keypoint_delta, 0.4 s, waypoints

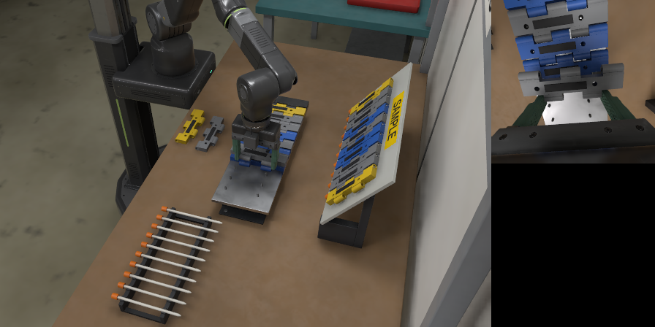R 14 895 917, -1 100 0, 94 1 -35, 88. Base. Camera 1009, -1 70 71, 100 1 0

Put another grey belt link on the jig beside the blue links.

R487517482509501489490501507 B500500500
